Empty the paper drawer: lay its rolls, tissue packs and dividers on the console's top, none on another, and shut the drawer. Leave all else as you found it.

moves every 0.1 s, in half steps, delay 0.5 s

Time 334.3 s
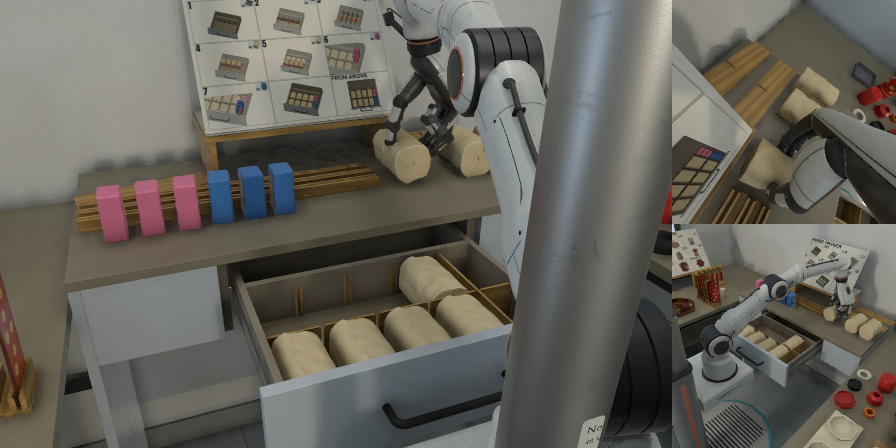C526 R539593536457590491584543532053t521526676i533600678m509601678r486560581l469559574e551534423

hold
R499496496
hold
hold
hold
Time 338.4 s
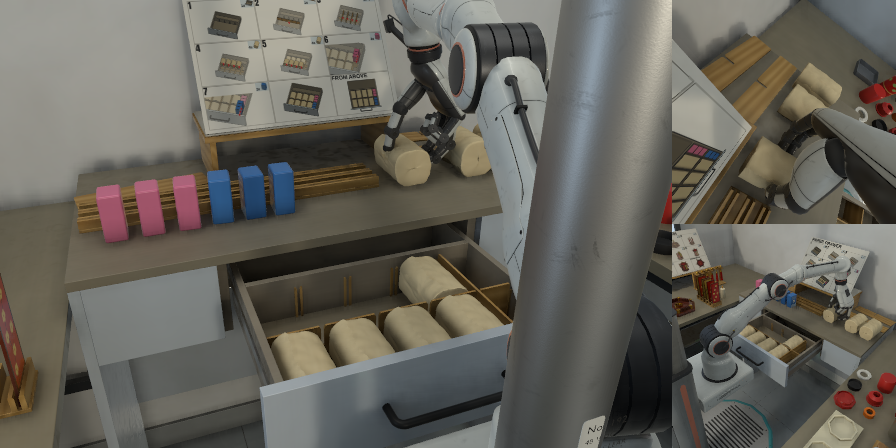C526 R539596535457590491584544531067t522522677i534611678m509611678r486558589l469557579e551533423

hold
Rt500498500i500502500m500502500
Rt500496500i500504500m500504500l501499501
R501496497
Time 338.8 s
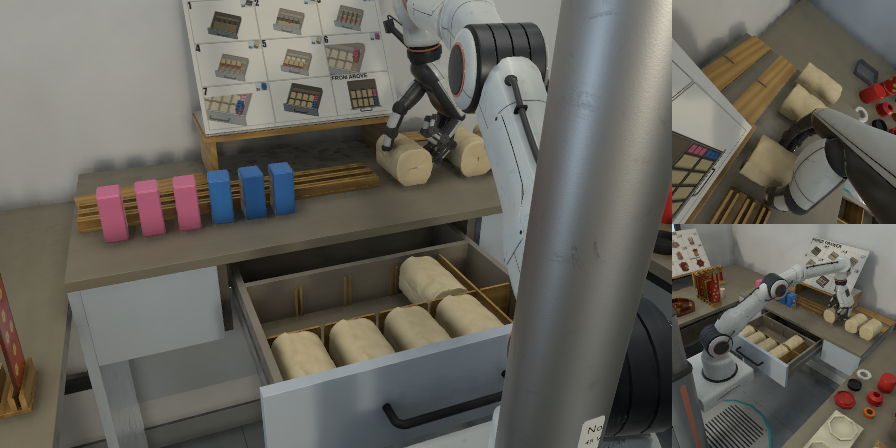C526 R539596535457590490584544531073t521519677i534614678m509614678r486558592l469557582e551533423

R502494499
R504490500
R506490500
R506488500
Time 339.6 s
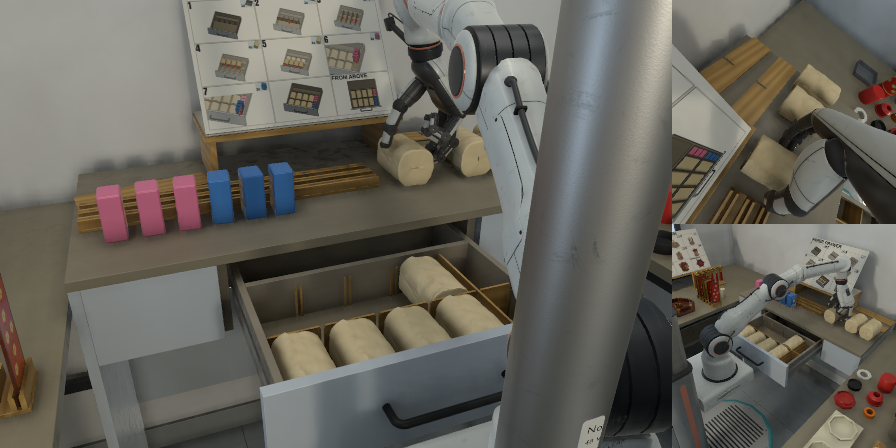C526 R540595535457590491584544531085t521513677i534620678m509620678r486557594l470555584e551533423

R509476494
R513468489
R516460485
R518460484
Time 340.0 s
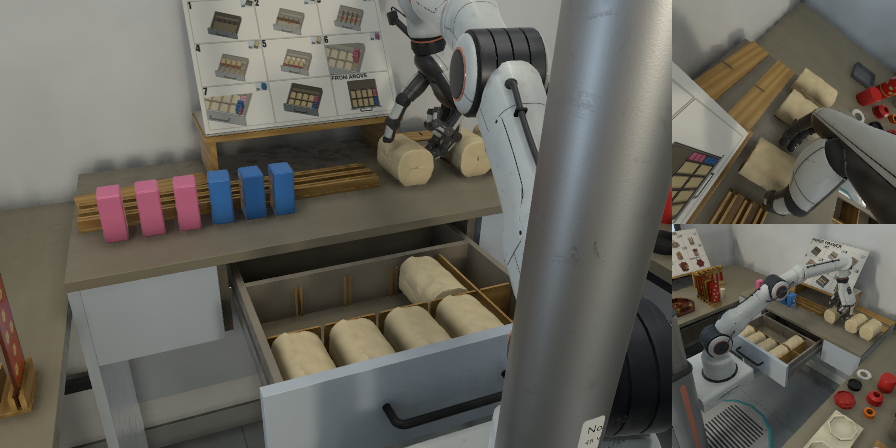C526 R541592536457590491584544531085t521513677i534620678m509620678r486557594l470555584e551534424

R516462487
R515466488
R507480491500500500500
hold
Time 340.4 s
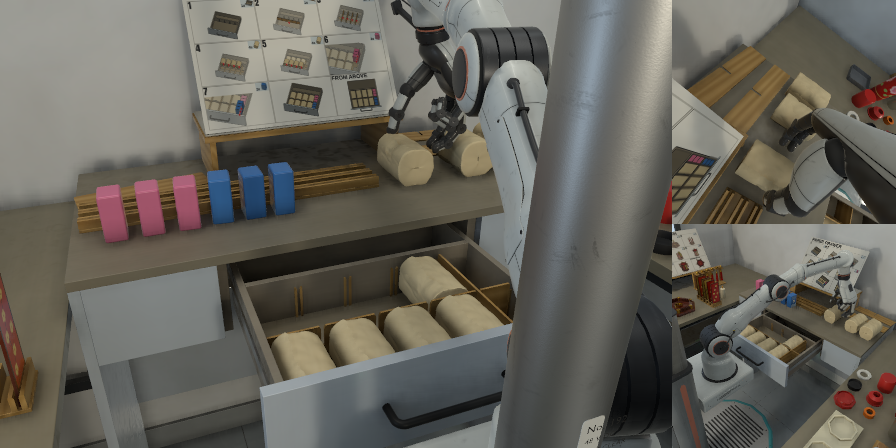C526 R543586535457590491584544531085t521513677i534620678m509620678r486557594l470555584e552534424

hold
hold
R502498488t500503500i500498500m500497500
R502500478501500497500t500508500i500492500m500491500
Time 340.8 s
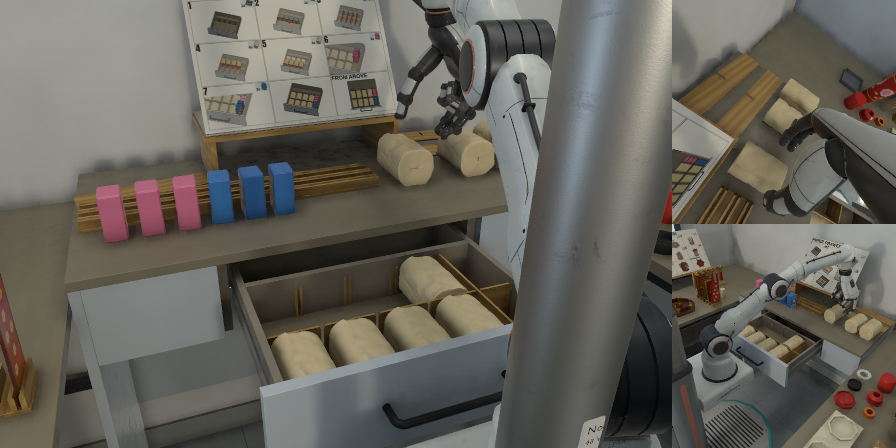C526 R547579532457590491584544531085t521513677i534620678m509620678r486557594l470555584e554532422

R505498459502500495500t500512500i500488500m500488500
R506498444502500493500t500504500i500498500m500498500
R509498430502500488500t500499500i500499500m500499500
R511502418503500486500t500502500i500497500m500497500
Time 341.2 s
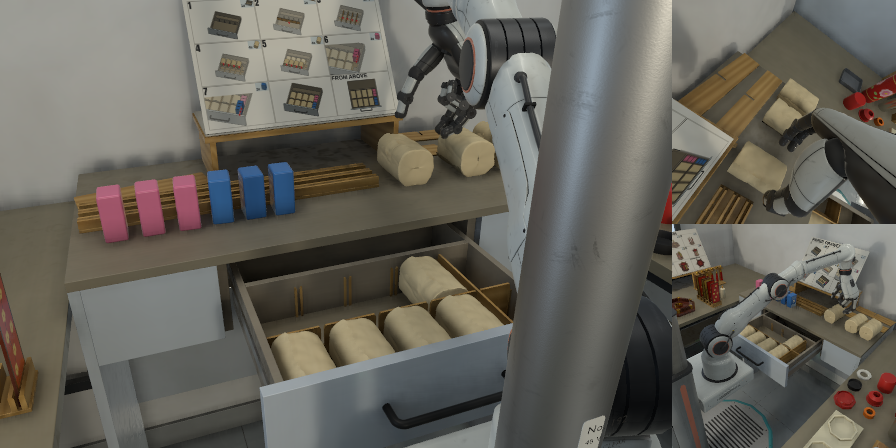C526 R547579532457590491584544531085t521513677i534620678m509620678r486557594l470555584e554531422

R512504411503500486500t501510499i499493499m500493499r500501498l500500499
R511506409503500486500t500501500i500498500m500498500r500501500l500500501
R509512408502500482500t500503500i500496500m500495500l500500501
R507520405501500480500t500506500i500491500m500491500r500500501
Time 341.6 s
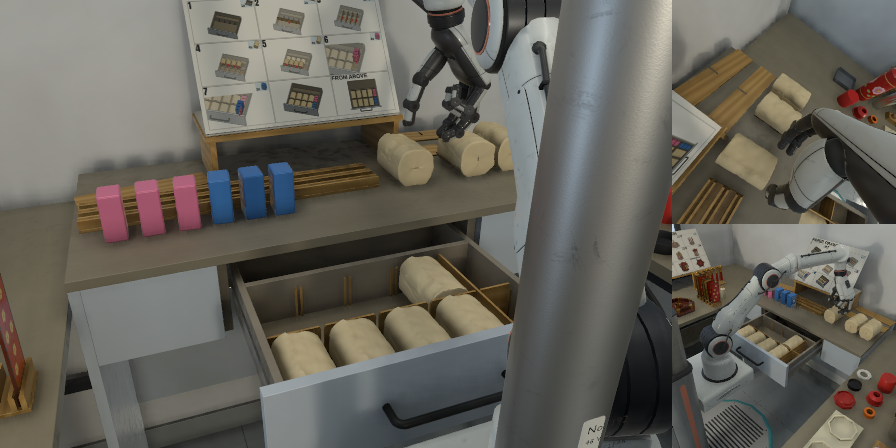C526 R548579523460591492586540532068t521522677i534612678m509612678r486557594l470555584e554519411

R507526405501500480500t500511500i500488500m500488500
R507530405500500478500t500511500i500488500m500488500
R508532406500498478500t500510500i500490500m500494500
R511536408500498478500t500509500i500495500m500495500
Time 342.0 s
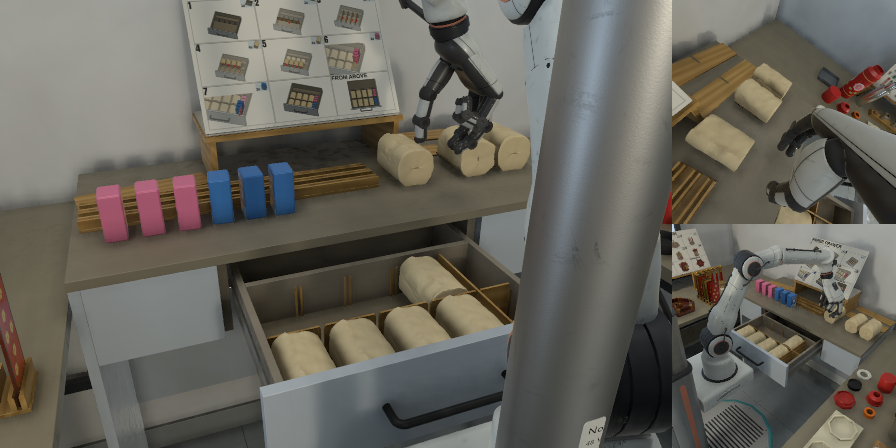C526 R551581504469595495589530533060t522526677i534607678m509607678r486558593l470555585e554503391

R513536413501500480500t500503500i500497500m500496500
R513538418500502483500m500499500
R511544429499500487500t500509497i499494498m499495498r500500497l500500498
R510550444499500492500t500501500i500499500m500499500r500499500l500500499
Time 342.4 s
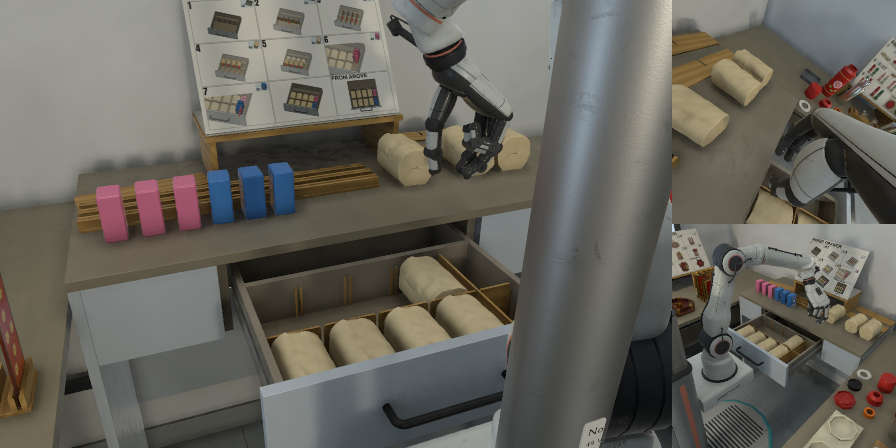C526 R553587483484599498593516534034t522538677i534593678m509593678r486557594l470555585e554496371

R510552460t500504499i500498499m500498499r500500499
R509552473t501508498i500496499m500496499r500501497l501501497
R506554483t500498501i500502501m500501501r500500501l500500501
R504556490
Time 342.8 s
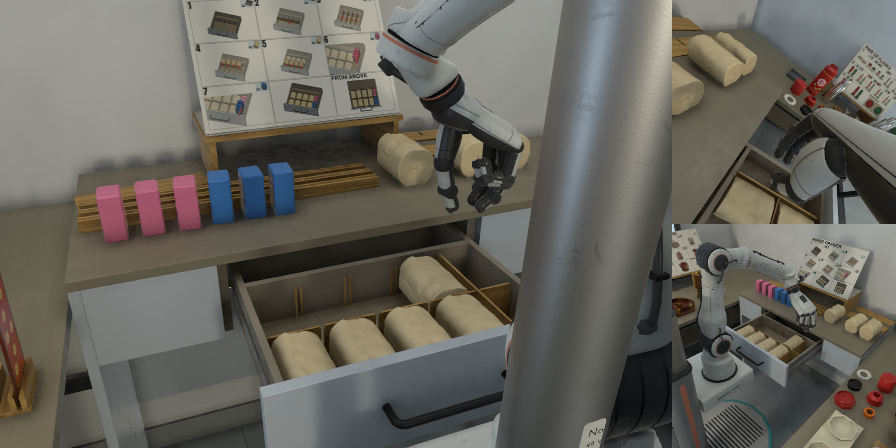C526 R556596465497600500594503535025t522543677i534589678m509589678r486557594l470555585e556493357

R504548494t499494502m500503501
R503540497
R502528499
R500518500
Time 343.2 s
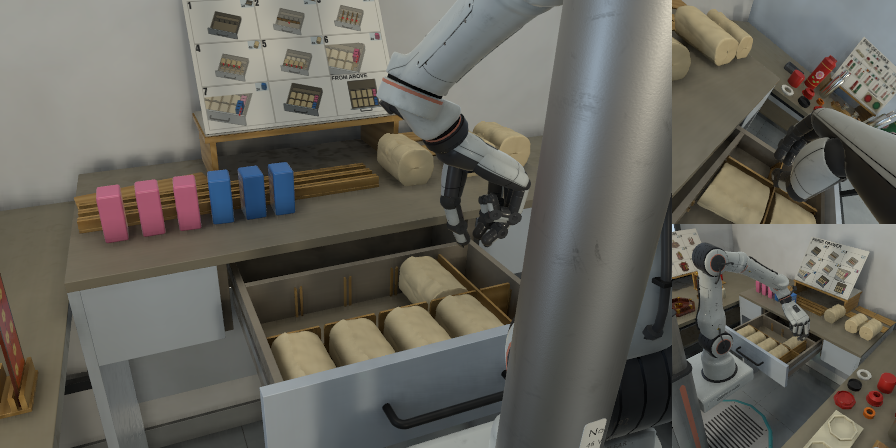C526 R558607457499600500594500535011t522551675i533584677m509585676r486558591l470556582e557493354

hold
hold
hold
hold
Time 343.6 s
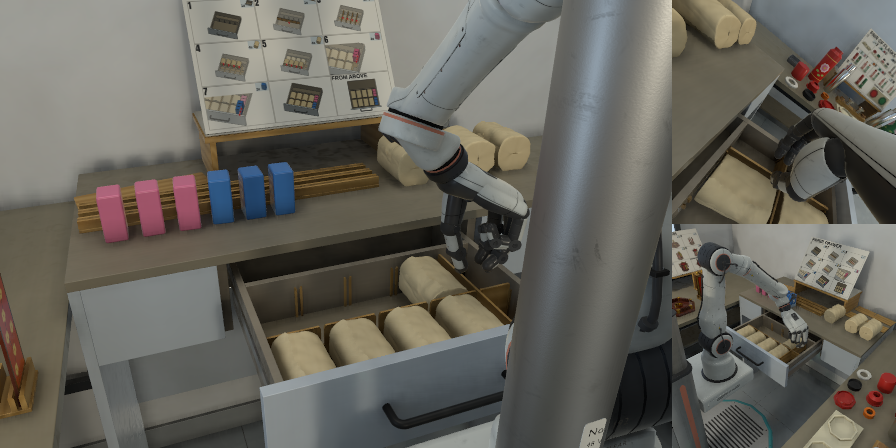C526 R559618456499600499594501534022t521545677i533588678m509588678r486557594l469555585e555493359

R502500499
hold
R501500502
hold
hold
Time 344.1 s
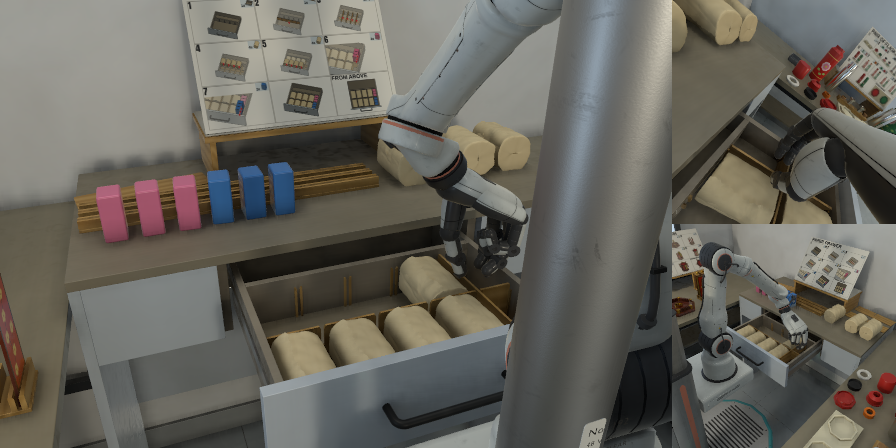C526 R559619456499600500594501534022t521545677i533588678m509588678r486557594l469555585e555494360

hold
R501502497
R501506497
R500508500499500498500
R500510500
R499510498
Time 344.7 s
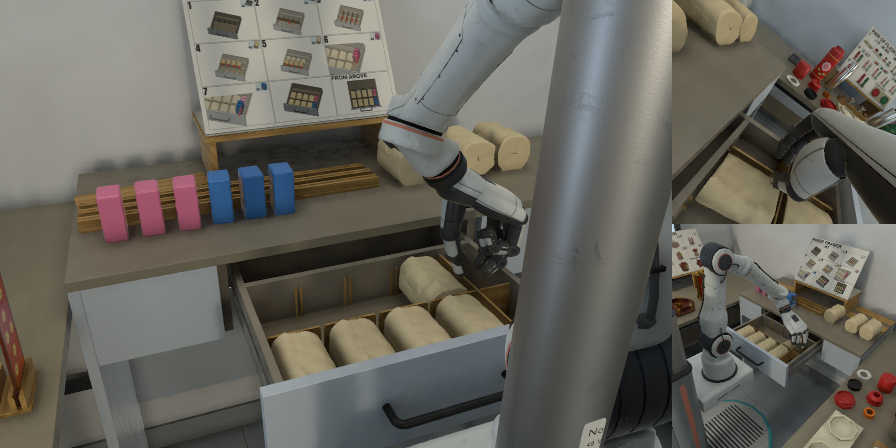C526 R559619456499600500594501534022t521545677i533588678m509588678r486557594l469555585e555494361

R499510498
R500510500
R499510498
R499508498
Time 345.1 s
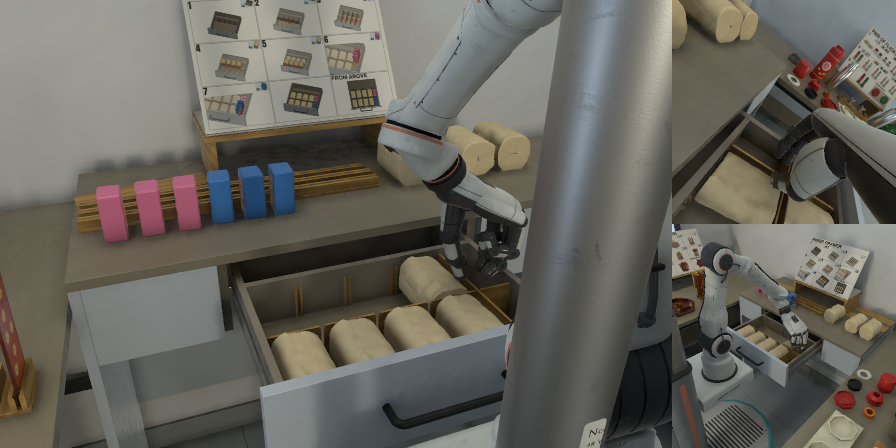C526 R559621456500600499594500534022t521545677i533588678m509588678r486557594l469555585e554494362

R500508500t500499500
R502510499
R502510499
R500510500
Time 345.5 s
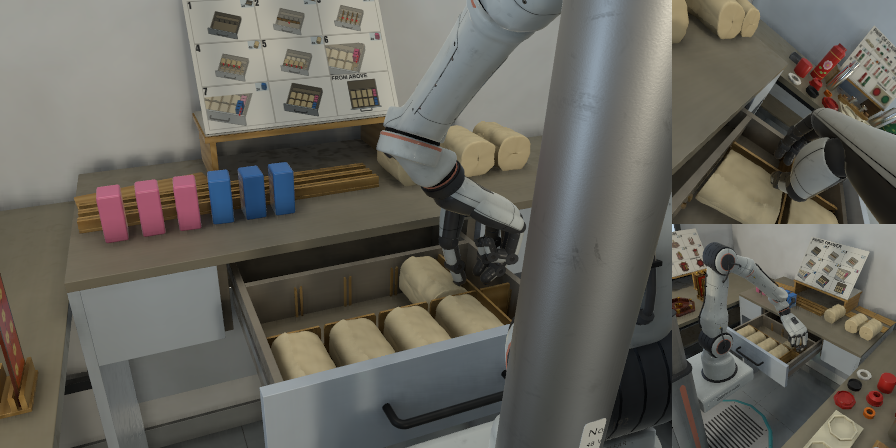C526 R559623456500600499594500535021t521545677i533588678m509588678r486557594l469555585e554494363

R499510498t500498500
R499510498
R499510498t500497501
R499512498t500496501
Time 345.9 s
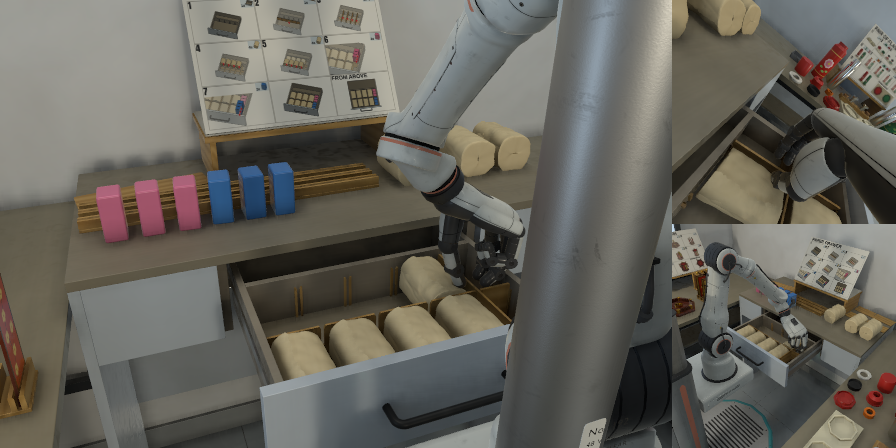C526 R559625456500600499594500534021t521546676i533588678m509588678r486557594l469555585e553494365

hold
Rt500495501
Rm500502501
Rt500494502
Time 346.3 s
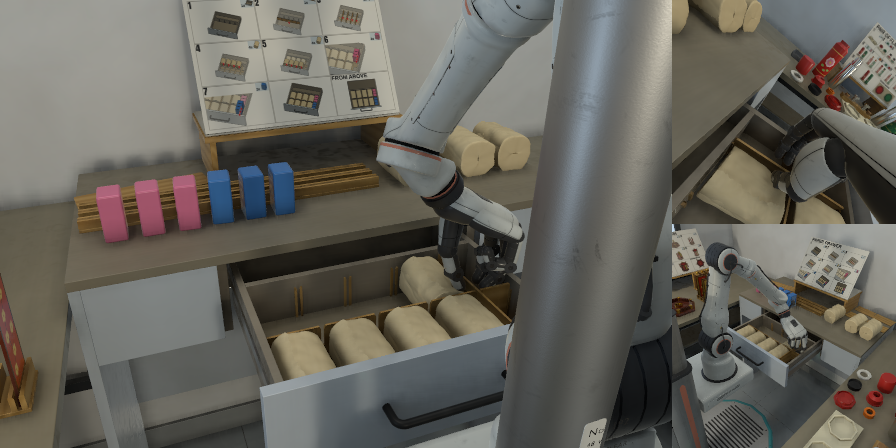C526 R559627456500600499594500534020t521547676i533588678m509588678r486557594l469555585e553495366

Rt500494502
Rt500501501i500494500m500496500
R501506497t501505500m500495500
R499508498t500505500i500493500m500495500
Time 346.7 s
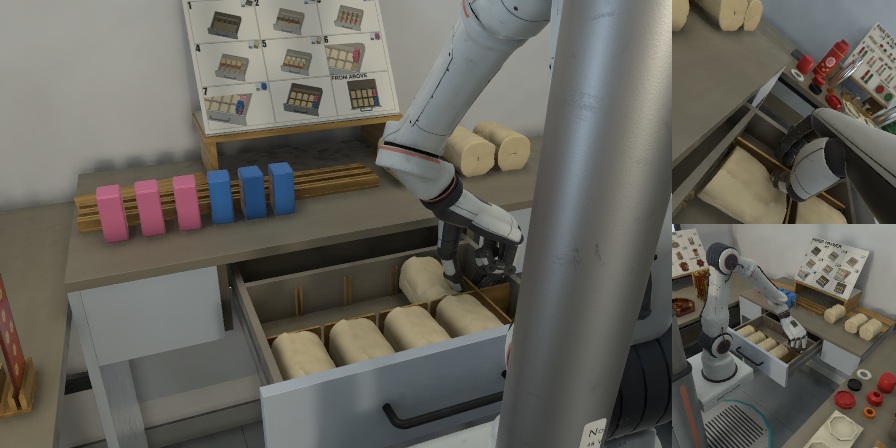C526 R558628456500600499594500534019t521547676i533588678m509587677r486557594l469555585e552495367

Rt500503501i500493500m500495500
R499504498t500496501i500493500m500495500
R501506497i500493499m500495500
R501506497i500493499m500495500
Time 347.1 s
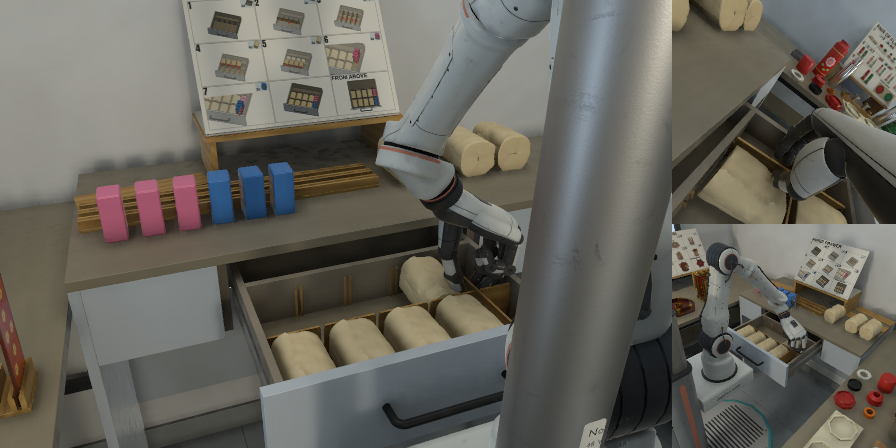C526 R558628456500600499594500534015t521549676i533585679m509585678r486557594l469555585e552495367

R499504498500498500500i500498500m500495500
Rm500495500
Rt500501500i499497499m500499499
Rt501509498i498493498m500496497r500501498l501500498
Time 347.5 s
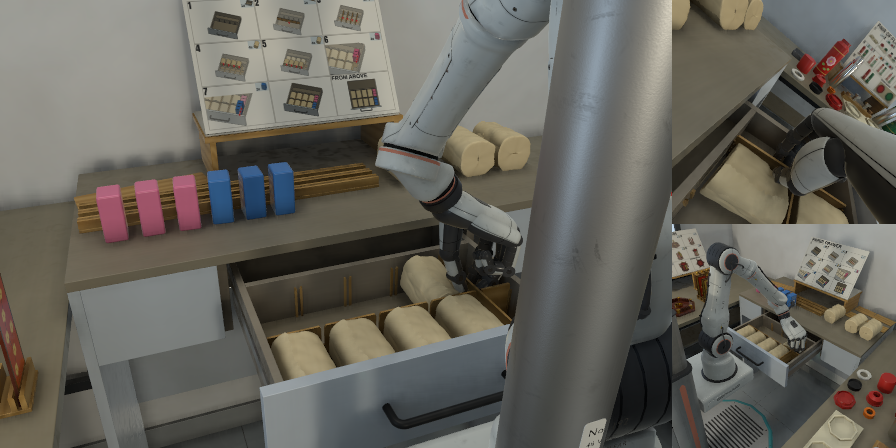C526 R558628456500600499594500534003t521553676i534576679m509578678r486557594l469555585e552495367

Rt502516495i498489496m499492495r500500496l501501496
Rt502519493i497488495m499490495r500500496
Rr500500496l501501496
Rr500500496l501501497
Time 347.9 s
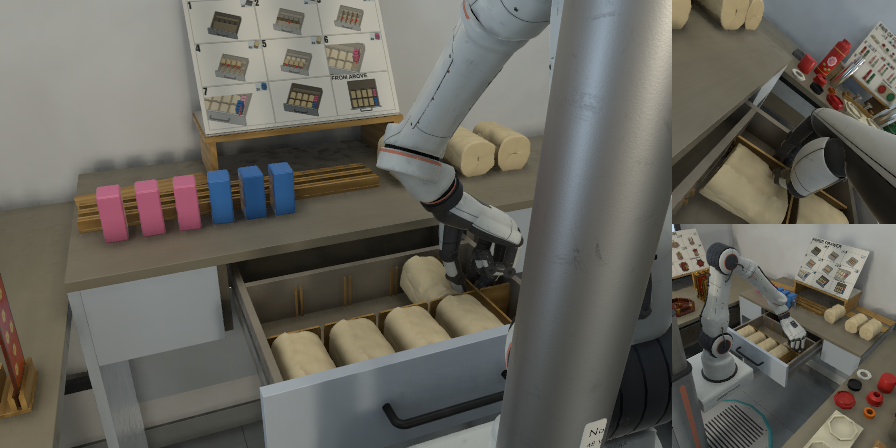C526 R558629456500600499594500535002t521551676i534574679m509574679r486557594l469555585e552495367

Rt502518494r500500496l501501497
Rr500501496l500501497
Rr500501496l500500497
Rr499501496l500501497
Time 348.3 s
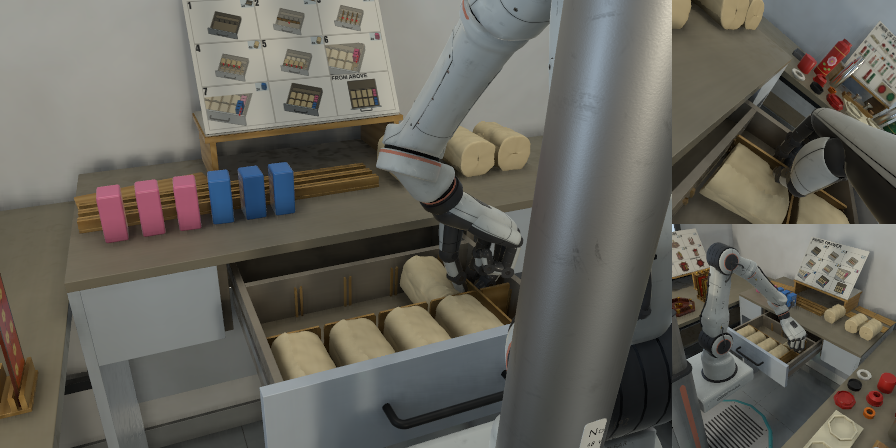C526 R558629456500600499594500535000t521554676i534573679m509574678r486557590l470556581e552495367

hold
Rr499501497l500501497
hold
Rr500502498
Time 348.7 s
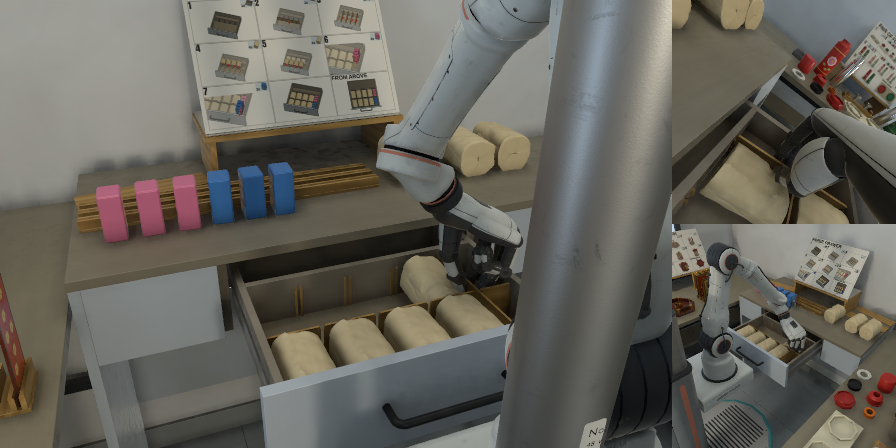C526 R558629456500600499594500535000t521554676i534573678m509574678r486558585l470558577e552495367

hold
hold
hold
R499498498
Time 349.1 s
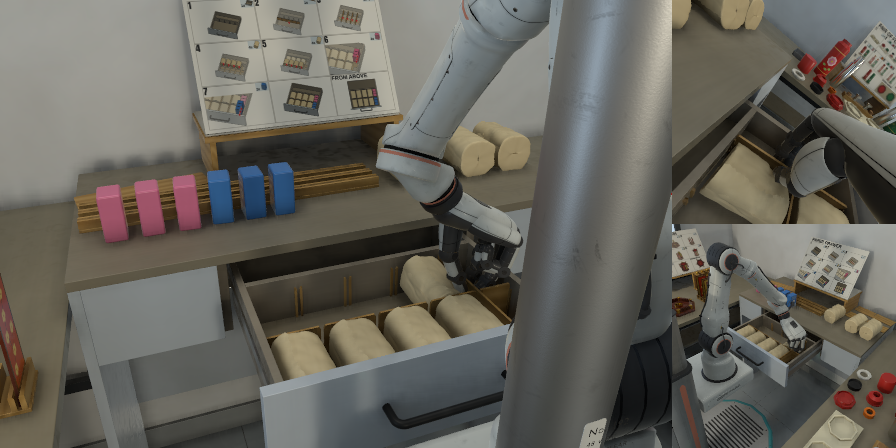C526 R558629456500600499594500535000t521554676i534573678m509574678r486559581l469559573e552495367

R499494496t503522493i496486495m499489495r499501499
R499492496t503523492m499488494
R499492498
R499490498499502498500t503523491i496484494r500501500
R499488498
R499484498500500500500
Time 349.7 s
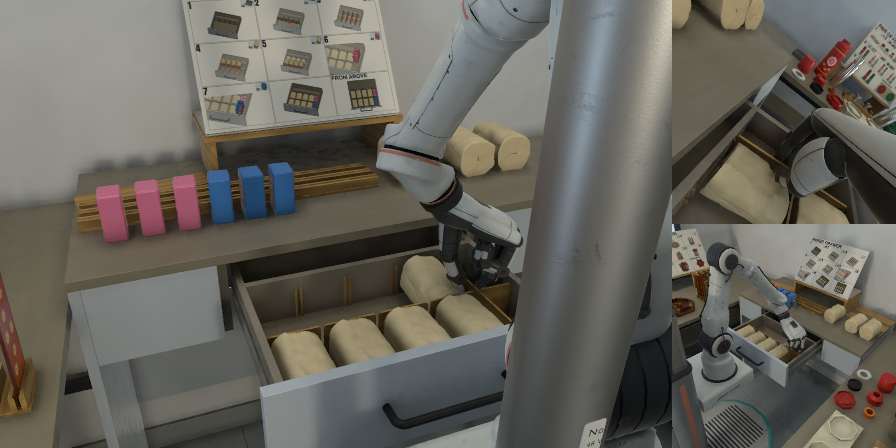C526 R558629456500600499594500535000t521554676i534573678m509574678r486560580l469559572e552495367

R499476498
R501474497
R499472498
R499472498
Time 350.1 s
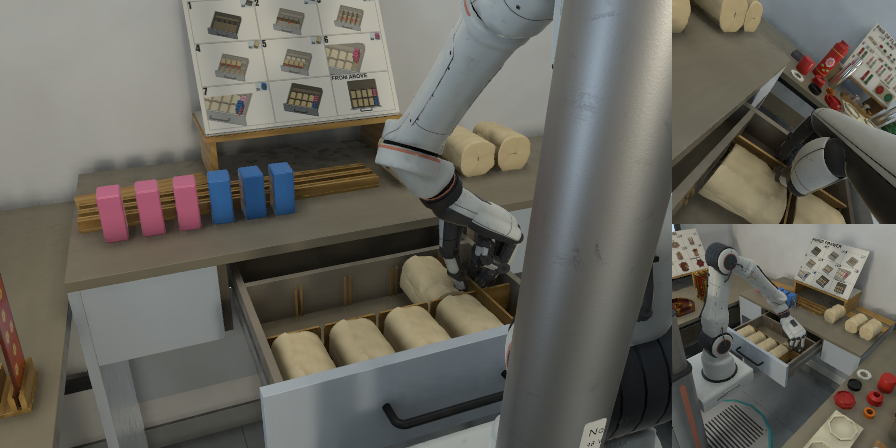C526 R558627456501600499594500534000t521554676i534573679m509574678r485560579l469559572e553495366

R499472496
R499464496
R501456497
R501452497
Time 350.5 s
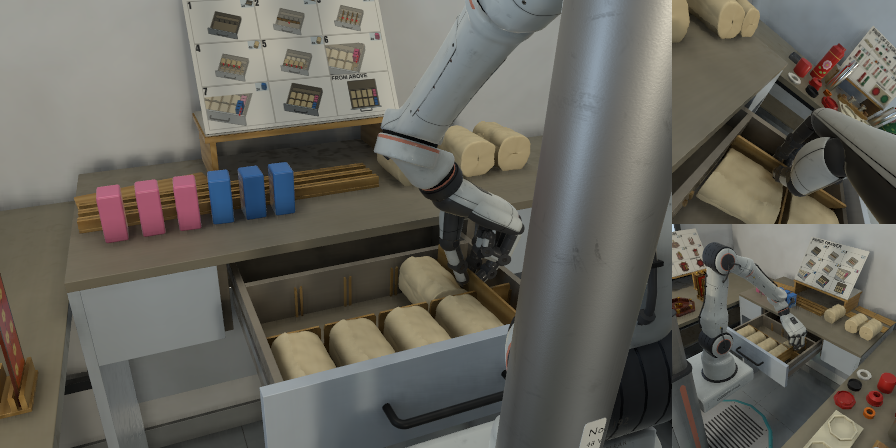C526 R558623456501600500594499534000t522554676i534573679m509574678r486561580l469559572e554494363

R499452498
R496438500
R491424499
R490414497
